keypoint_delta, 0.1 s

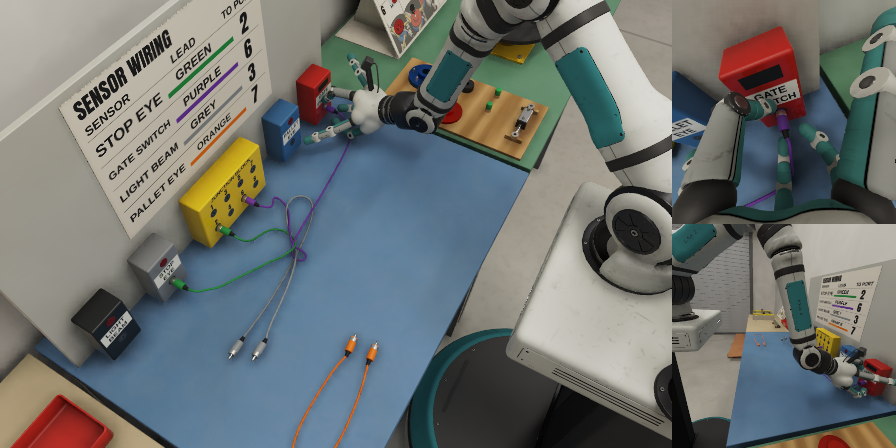R -10 907 959, -73 44 51, 53 85 2, 42, tips 0 -29 147, 112 -37 130, 16 22 147, -18 25 146, -113 -36 129. Base. Camera 958, -1 82 58, 100 1 0

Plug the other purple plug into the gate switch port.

R501501499503504501498496501t500504500i500500500m498497500r502498501l500500500 B500500500
